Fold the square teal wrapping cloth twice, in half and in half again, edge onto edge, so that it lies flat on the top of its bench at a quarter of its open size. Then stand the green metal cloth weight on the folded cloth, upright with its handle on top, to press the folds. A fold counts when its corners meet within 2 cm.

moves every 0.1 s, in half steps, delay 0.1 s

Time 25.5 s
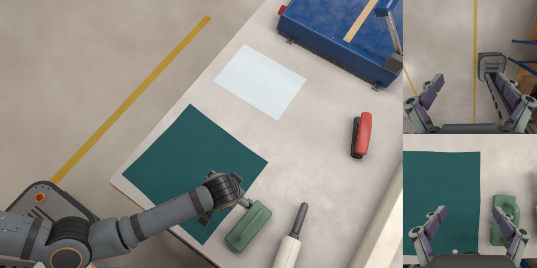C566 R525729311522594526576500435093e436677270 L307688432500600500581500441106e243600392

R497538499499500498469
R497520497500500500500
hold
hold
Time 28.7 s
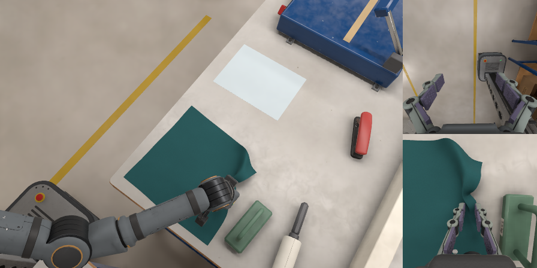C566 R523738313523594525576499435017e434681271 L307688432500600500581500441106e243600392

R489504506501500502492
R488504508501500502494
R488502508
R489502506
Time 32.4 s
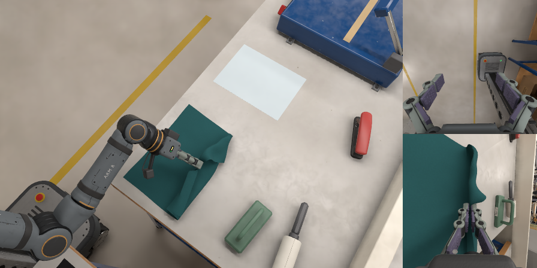C566 R498732334571568483555431453003e411707279 L307688432500600500581500441106e243600392

R460502531
hold
R498500501
hold
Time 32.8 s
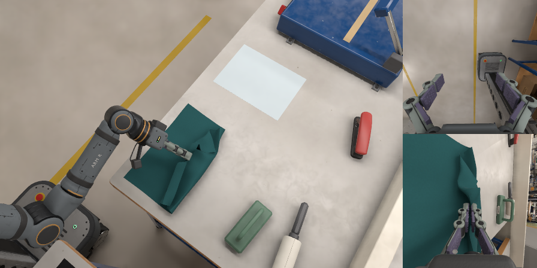C566 R492732340573566482553429454003e403712286 L307689432500600500581500441106e243600392

R499498498
hold
hold
hold
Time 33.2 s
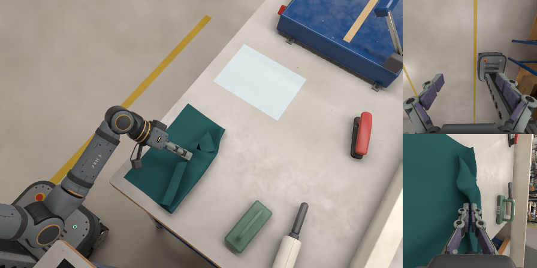C566 R492732340573566482553429454003e403712286 L307688432500600500581500441106e243600392

hold
R478502516
R458504536
R445504547501500502500
R446504545
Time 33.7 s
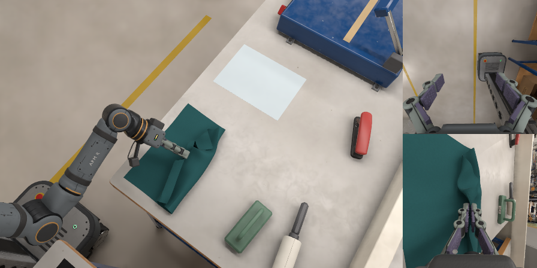C566 R489733342573566482553429454003e400713289 L307688432500600500581500441106e243600392

R450506539
R459506534
R473504520
R488500508
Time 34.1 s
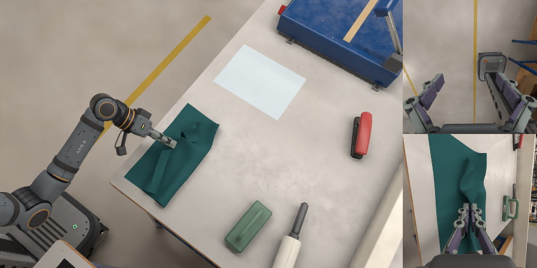C566 R479734351572567482554429454003e391715297 L307689432500600500581500441106e243600392

hold
hold
hold
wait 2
R501500497
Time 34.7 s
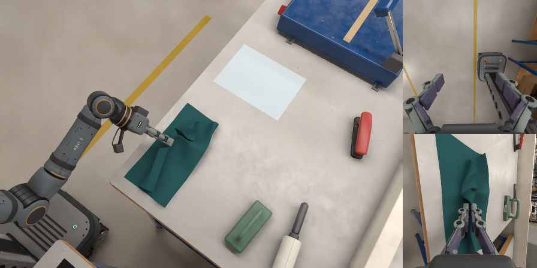C566 R478734352572567482554429454003e390715298 L307688432500600500581500441106e243600392

R503502497
hold
hold
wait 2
R496496499499500498505
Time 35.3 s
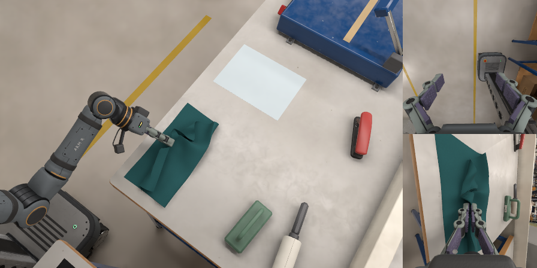C566 R478735352572567482554429454003e390715298 L307688432500600500581500441106e243600392

R492494501499500498509
R491494503
R492494503502500499514
R493494505
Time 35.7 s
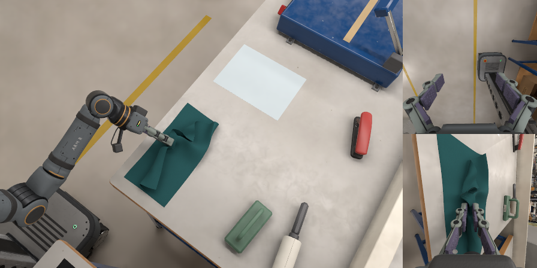C566 R477734353573566482553429454018e389715299 L307688432500600500581500441106e243600392

R494496502500500500506
R494496502
R493496505500500500500
R486496509503500503500
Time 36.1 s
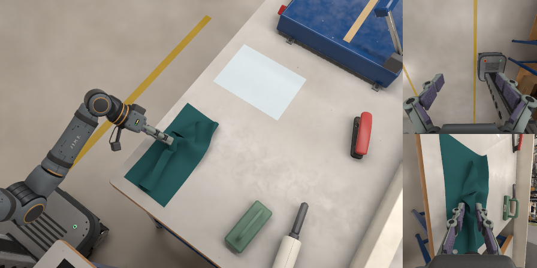C566 R476734353573566482553429454024e388715300 L307688432500600500581500441106e243600392

R478496516506500506500
R473494520510500509500
R472492523512500515500
R474484522516500520500
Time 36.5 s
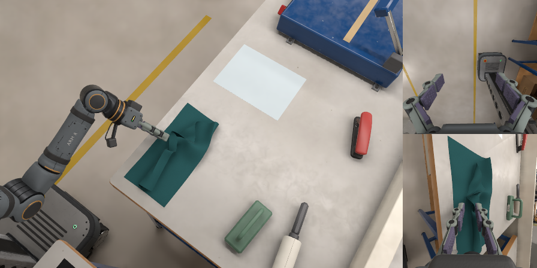C566 R472733357570570485556433451024e386715302 L307688432500600500581500441106e243600392

R478472516519500523500
R492452503522500526500
R510434492525500527500
R534422482525500529500
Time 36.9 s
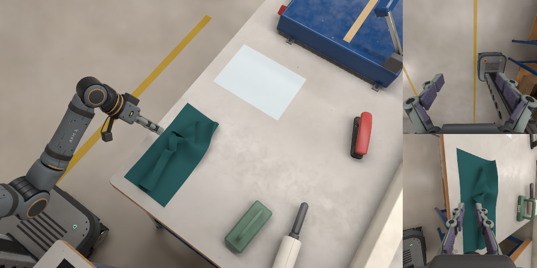C566 R469727360559580494565448444024e390714303 L307689432500600500581500441106e243600392

R548420479525500527500
R540444481516500520500
R519472489
hold
